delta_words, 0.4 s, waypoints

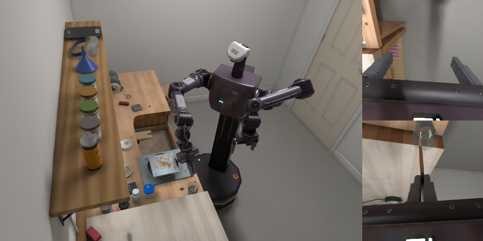R 134 1077 819, 31 82 -48, 84 0 54, 5. L 405 1021 941, 0 100 0, 97 0 24, 110. Camera 1277, 5 66 75, 100 -7 0

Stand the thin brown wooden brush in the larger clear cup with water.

R right 25 down 6 near 30 tipnear 5 cw 16 tipright 2 close 1 L right 0 tipaway 0
